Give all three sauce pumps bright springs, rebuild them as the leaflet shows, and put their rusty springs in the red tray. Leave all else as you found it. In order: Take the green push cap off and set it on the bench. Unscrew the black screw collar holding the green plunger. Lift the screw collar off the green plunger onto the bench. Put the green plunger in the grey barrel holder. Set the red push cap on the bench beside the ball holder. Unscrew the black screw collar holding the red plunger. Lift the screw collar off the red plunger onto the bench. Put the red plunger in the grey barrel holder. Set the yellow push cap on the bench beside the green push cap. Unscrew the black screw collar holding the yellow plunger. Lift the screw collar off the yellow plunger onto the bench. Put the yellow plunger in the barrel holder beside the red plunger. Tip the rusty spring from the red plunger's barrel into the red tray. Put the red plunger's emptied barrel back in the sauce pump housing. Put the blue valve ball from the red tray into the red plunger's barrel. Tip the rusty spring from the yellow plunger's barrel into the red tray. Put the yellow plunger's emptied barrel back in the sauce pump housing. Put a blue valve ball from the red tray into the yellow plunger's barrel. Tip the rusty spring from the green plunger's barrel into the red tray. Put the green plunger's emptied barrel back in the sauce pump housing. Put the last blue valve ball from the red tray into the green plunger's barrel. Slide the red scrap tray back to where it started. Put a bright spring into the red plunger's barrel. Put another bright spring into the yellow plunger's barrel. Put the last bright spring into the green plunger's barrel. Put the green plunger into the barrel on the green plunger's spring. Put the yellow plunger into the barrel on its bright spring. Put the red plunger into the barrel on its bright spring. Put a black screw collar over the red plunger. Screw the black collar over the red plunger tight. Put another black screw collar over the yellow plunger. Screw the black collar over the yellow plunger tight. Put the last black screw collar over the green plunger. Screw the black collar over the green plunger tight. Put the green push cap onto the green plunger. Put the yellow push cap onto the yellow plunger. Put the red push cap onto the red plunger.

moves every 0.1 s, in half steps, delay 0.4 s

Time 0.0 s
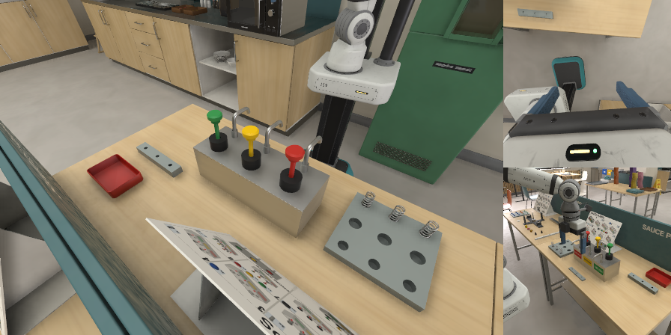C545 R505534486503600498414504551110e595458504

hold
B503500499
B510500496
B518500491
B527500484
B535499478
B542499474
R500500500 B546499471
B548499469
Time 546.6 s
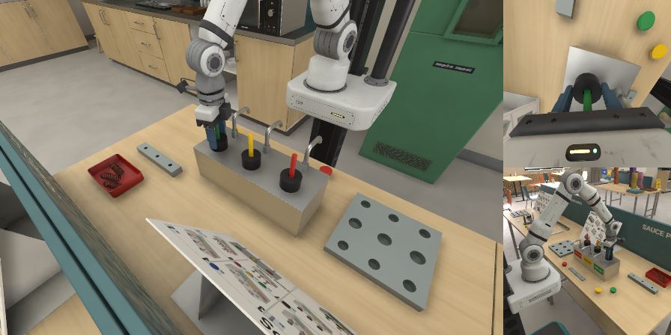C545 R475605383498600497538504592053e524478424

R501500502499518498500
R501498502499518498500
R499498503500512500500
hold
hold
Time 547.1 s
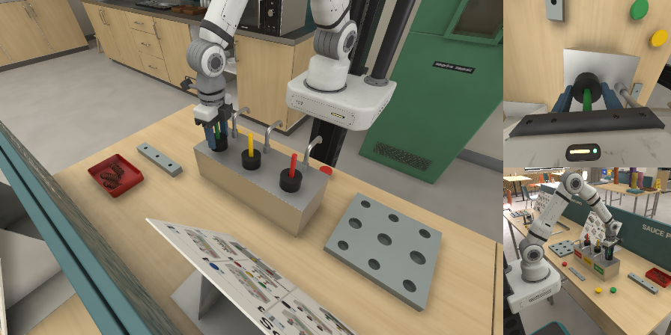C545 R475605383498600497551504586053e524478424

R501498502502502499516
hold
R500498500500502500500
hold
R498500501
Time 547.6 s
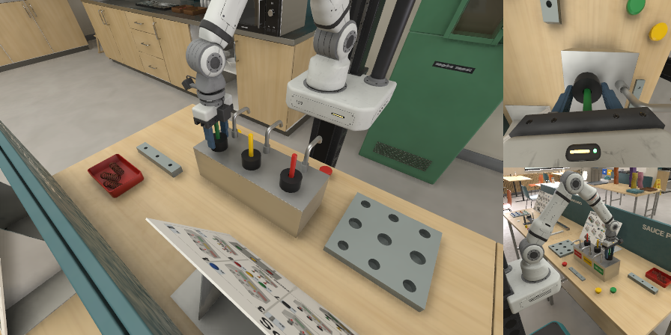C545 R475605383498600497555504583056e524478424

hold
hold
hold
R502482499500496500500
R502462499500492500500
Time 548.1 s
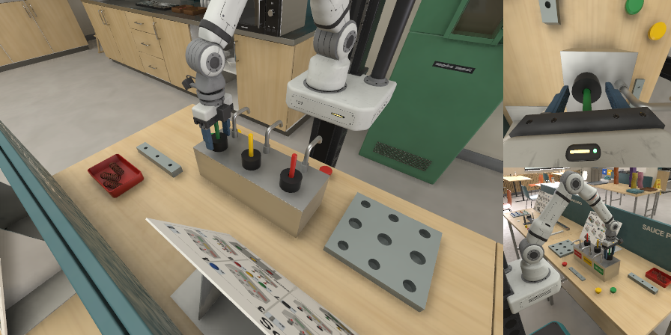C545 R475605383498600497556504583069e524478424

R500438500500486500500
R498422501500482500500
R498414501500480500500
R497418508500478500492
R487442529500476500500
R475470553500472500500
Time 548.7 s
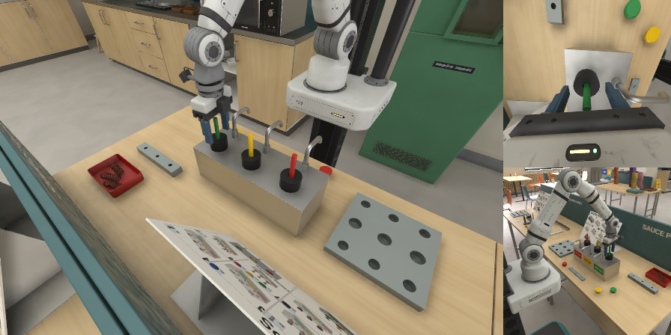C545 R475595383498600497549504587069e529474429

R463494574500468500500
R458506586500466500500
R457512588502464499500
R458516586502464499500
R465528578501466502500
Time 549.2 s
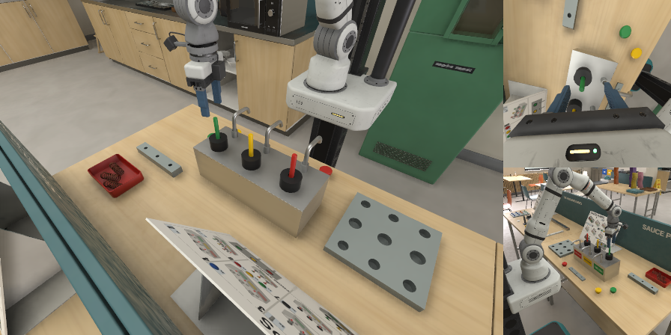C545 R472580389499600496530504595061e534469436

R472540570501468502500
R485558561500468500500
R495574554500468500500
R502586548501470502500
R506592544501472502500
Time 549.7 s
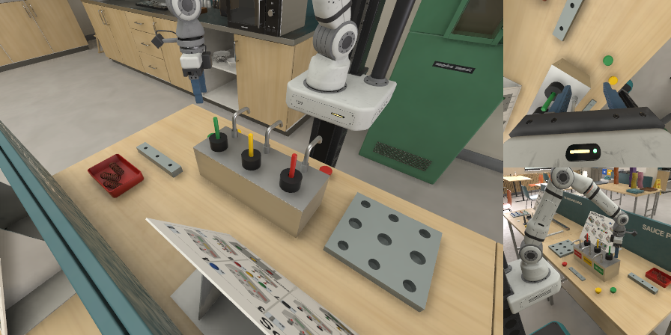C545 R460585413500600496495504600061e527470444

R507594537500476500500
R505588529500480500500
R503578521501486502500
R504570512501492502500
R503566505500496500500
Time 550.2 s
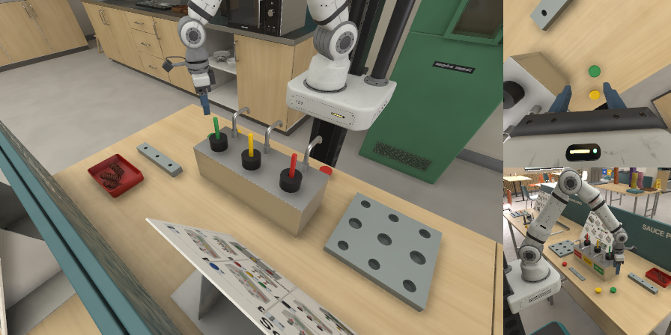C545 R459604426501600496469504595061e517475446

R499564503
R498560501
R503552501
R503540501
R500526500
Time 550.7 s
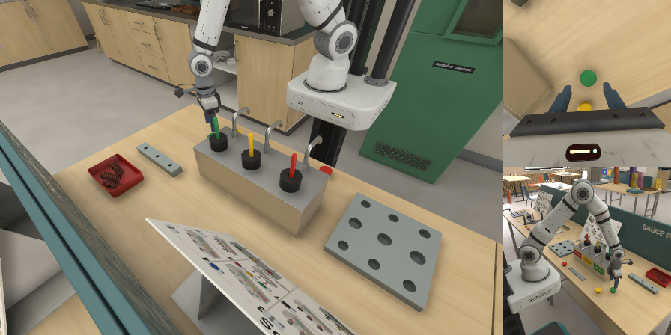C545 R460627431502600496458505591061e502488443

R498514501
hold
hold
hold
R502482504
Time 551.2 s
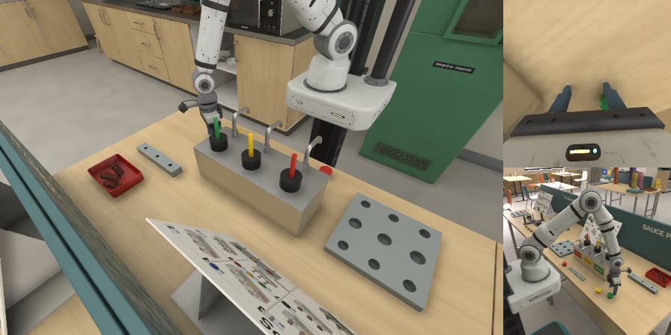C545 R460639431502600496458504591061e496495442

R504466509
R506456517
R508458525
R510470542
R513484558
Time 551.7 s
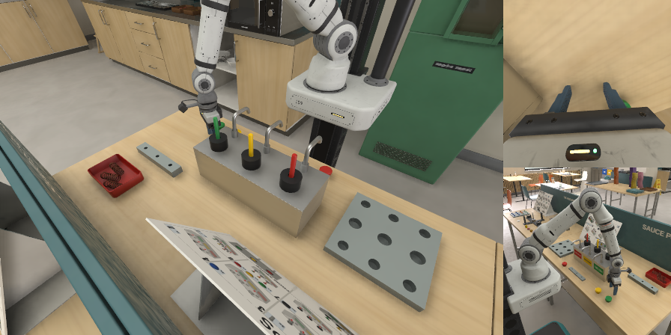C545 R460635432502600496458504591061e498492443

R515492566
R515496562
R512504543
R505512524
R501520511
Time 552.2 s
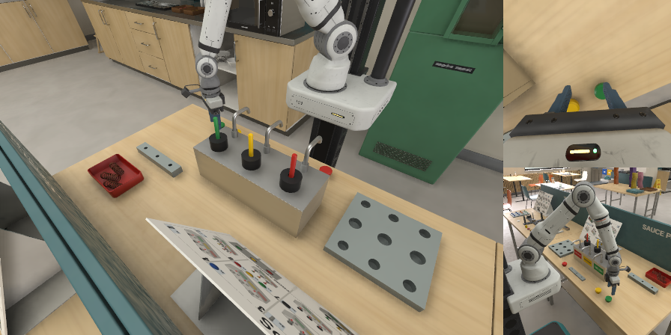C545 R463628444502600496458505591061e503485451

R500524504
R499528503
R498528501
R498526501
R500520500
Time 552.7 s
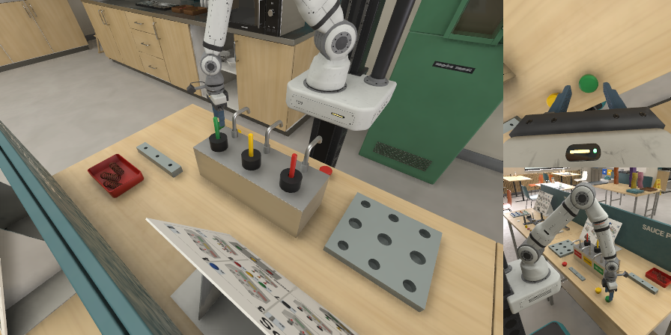C545 R465632451502600496458505591061e500487455

R502512499
hold
hold
hold
R500500504500500500492
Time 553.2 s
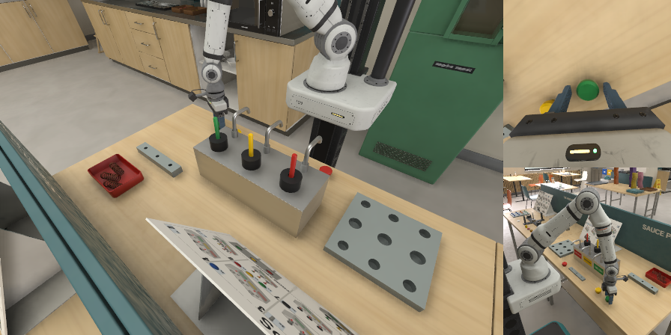C545 R465638451502600496458504591061e496492455

R501500506500500500460
R502500504500500500460
R500500500500500500460
R500500500500500500460
R500500500
hold
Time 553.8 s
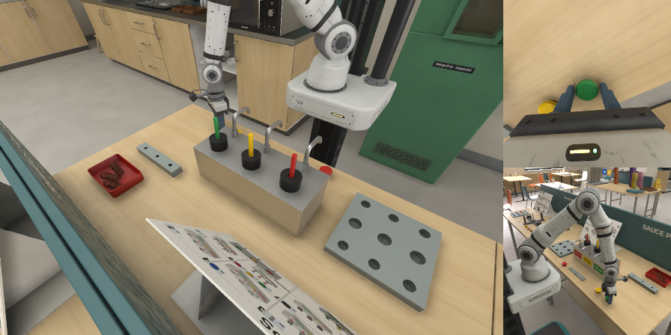C545 R465638452502600496458504591042e496492455

hold
R500482500
R500460500
R500440496
R497430490
R497424477
R498422465
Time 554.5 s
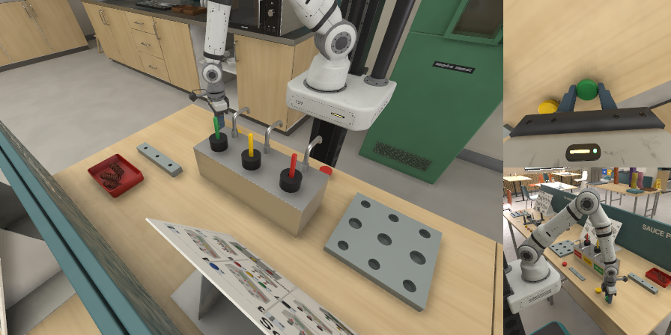C545 R465637451502600496458504591040e497491455

R498422450
R497422439
R496422433
R498422432
R495420431500500500500
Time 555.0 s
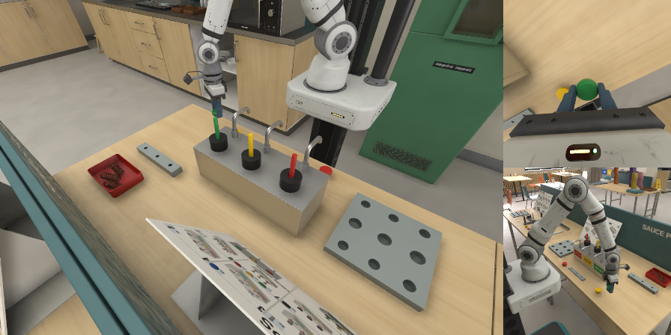C545 R465618447502600496458504591040e511478454

R494418429
R498422428
R504430427
R510442421
R516456416
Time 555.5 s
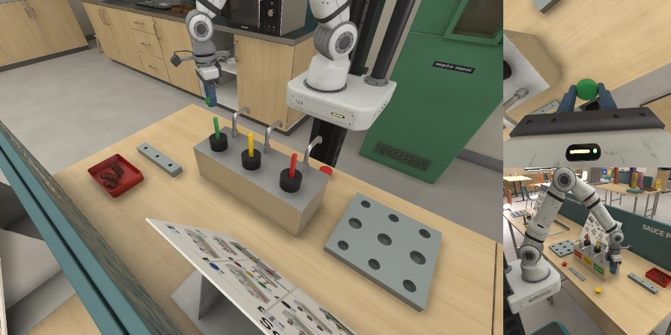C545 R463594427502600497458504591040e527469448

R523474411
R528486408
R533494412
R532498420
R526502440
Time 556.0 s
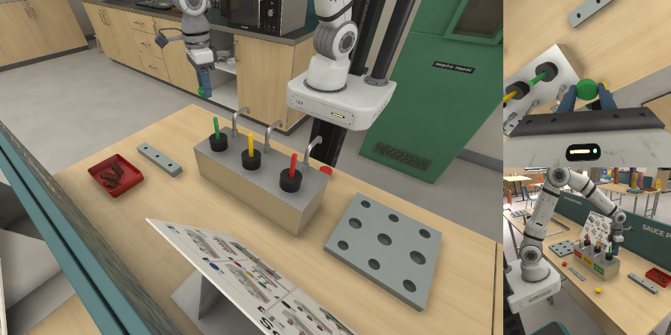C545 R466579406501600497458504591040e534467442

R516508461
R508514480
R502518490
R500516496
R501512497
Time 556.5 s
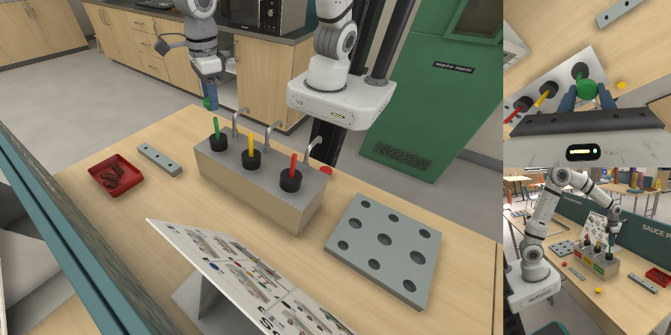C545 R474578385502600497458504591040e535469434

hold
hold
hold
hold
hold
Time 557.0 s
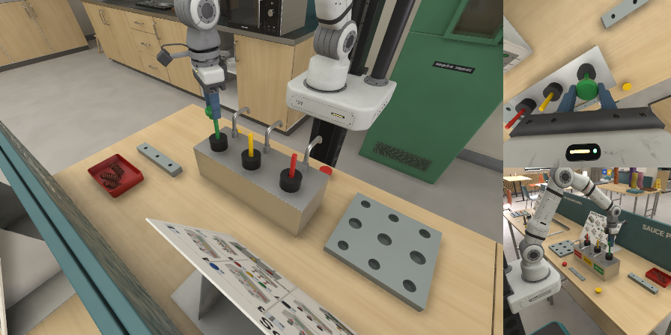C545 R474582383502600496458504591040e533470432

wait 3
R500502500
R500506500
R502508499
R502512499
R500514500
R498508501
R500506500
R500506500
R500506500
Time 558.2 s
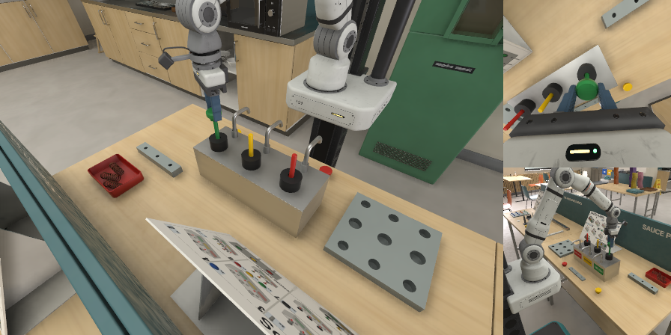C545 R475583383502600496458504591040e533471432

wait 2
R500508500
R500512500
R500514500
R500514500
R498516501
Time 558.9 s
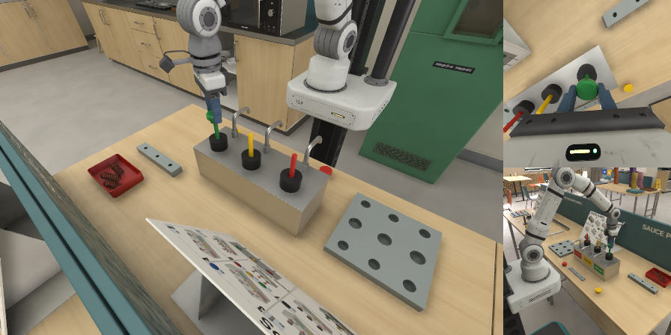C545 R474585383502600496458504591040e532471431

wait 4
R500504500
R500492500
R499478498
R499468498
R499470498
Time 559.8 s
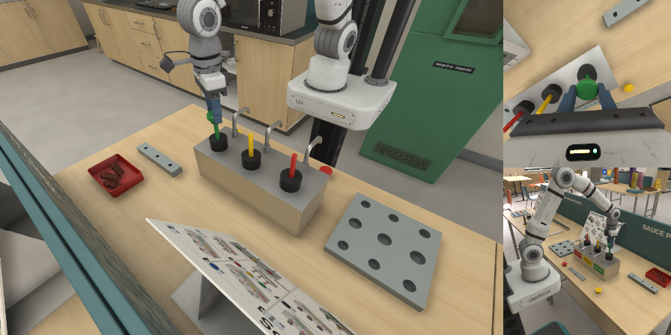C545 R475585383502600496458504591040e532471431

R499476498
R499480498
R500486500
hold
R498498501
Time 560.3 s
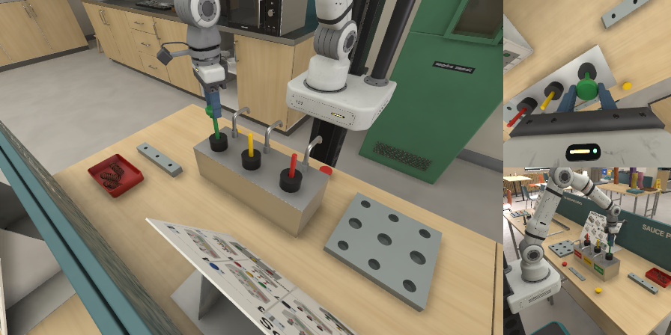C545 R475579383502600497458504591040e535470433

hold
hold
hold
R500512500
R500524500
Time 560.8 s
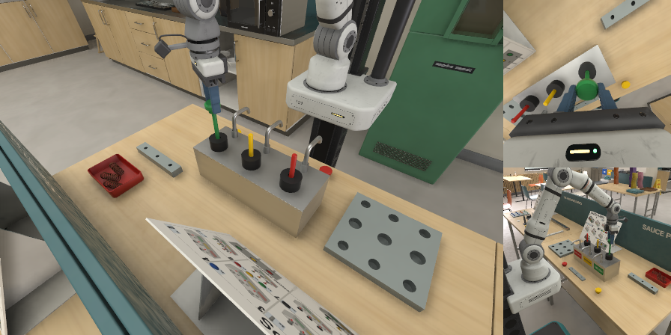C545 R475577383502600497458504591040e535469434

R500528500
R498526501
R498520501
R500516500
R499512498
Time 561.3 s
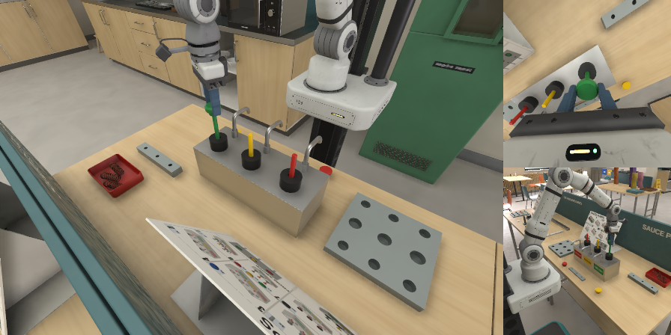C545 R475580383502600497458504591040e534470432

R500510500
hold
hold
hold
R497504499500500500522
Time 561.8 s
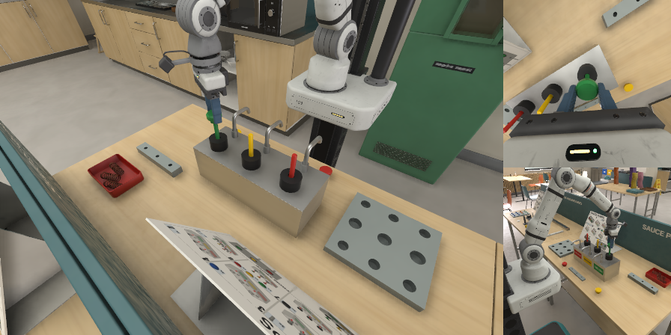C545 R475585383502600497458504591040e532471431

hold
R500504500
hold
hold
hold
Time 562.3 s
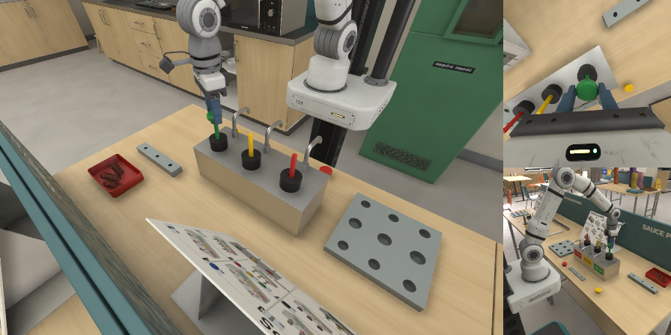C545 R474585382502600496458504591052e532472431

hold
hold
R500480500
R499460503
R498446510
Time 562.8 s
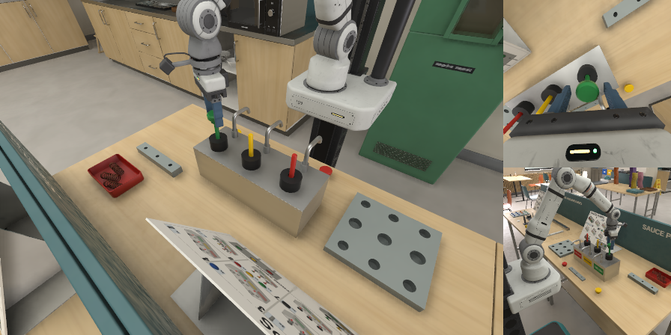C545 R474585383502600496458504591062e532471431

R496448520
R486466549
R480490581
R478504600
R483508605
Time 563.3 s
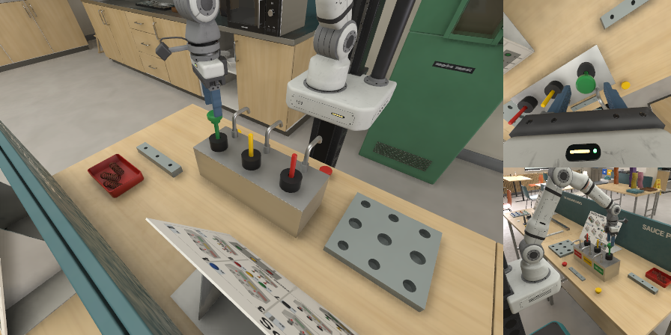C545 R474577384502600496458504591062e535469434

R491520598
R500534591
R511550581
R522560572
R533570562
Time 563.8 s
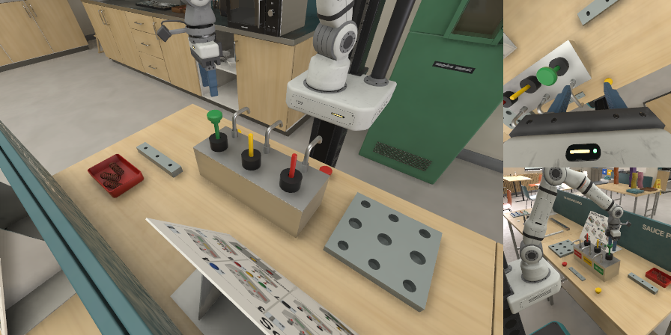C545 R469576410502600496458505591062e538465446

R536580556
R538584550
R538582546
R531574536
R521566525
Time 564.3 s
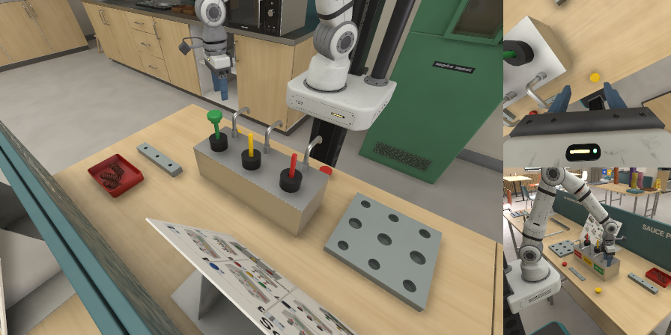C545 R476594428502600496458504591062e534465450

R512564514
R507564510
R503566505
R501564502
R500554500
